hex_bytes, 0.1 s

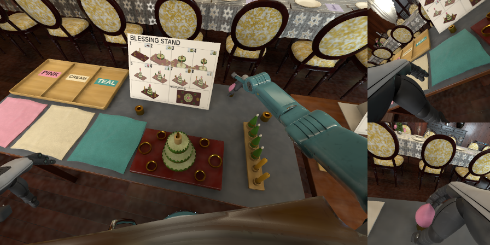R 258 563 607, -38 88 27, 57 0 82, 67, tips 15 6 125, 21 88 126, 4 87 126. L -409 465 119, 0 100 0, 14 0 -99, 96, tips 15 12 123, 21 -106 124, 4 -106 125. Base. Head -8 55. Camera 609, 0 82 57, 100 0 0

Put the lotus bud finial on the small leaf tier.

8008008008008008005F38008008008007E28008007E3800800800800800800800000800800800800800800800800800800800800800800
